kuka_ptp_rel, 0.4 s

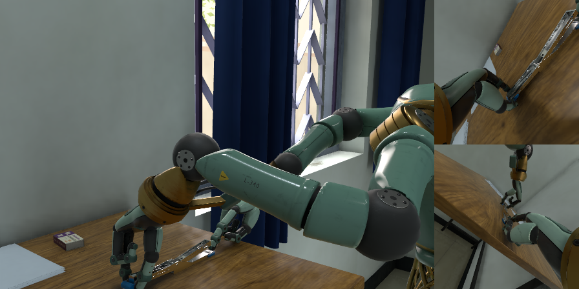R joints 87 -20 70 68 53 11 -136, 322 283 -9, 7 43 -90, 15 89 44, 0, tips 28 65 79, 24 89 103, 4 33 54. L joints 134 113 64 99 -105 -69 -16, 320 497 15, 0 20 -98, -100 0 0, 7, tips 13 -24 104, 16 -49 106, 6 -37 54. Torso joints 544. Camera -118 864 291, 62 -77 -16, -78 -62 0

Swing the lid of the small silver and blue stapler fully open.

R: PTP_REL {A1 1.98, A2 5.60, A3 2.23, A4 7.45, A5 -1.92, A6 2.16, A7 1.45}
R: SET_index({index_x 0.0, index_y 3.6, index_z -1.2})
L: PTP_REL {A1 -0.01, A2 -0.04, A3 0.01, A4 0.19, A5 -0.08, A6 -0.04, A7 0.22}
L: GRIP(6.6)
L: SET_thumb({thumb_x -1.9, thumb_y 27.5, thumb_z 10.3})
L: SET_index({index_x -4.2, index_y -27.3, index_z 12.5})
L: SET_middle({middle_x 0.0, middle_y 0.8, middle_z -1.2})
